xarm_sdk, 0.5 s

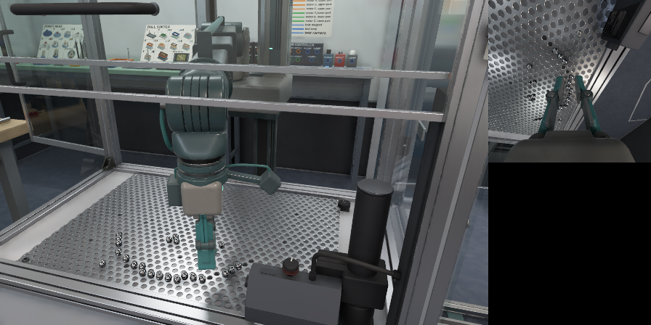R 830 238 53, 0 0 -100, 95 31 0, 19. Camera 1221 408 382, -88 -25 -39, -27 96 0
arm.set_servo_cartesian([829.5, 238.3, 53.3, -179.8, -0.2, 108.1])
arm.set_gripper_position(167)

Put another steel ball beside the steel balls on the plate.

arm.set_servo_cartesian([832.4, 239.6, 31.9, -180.0, -0.2, 108.1])
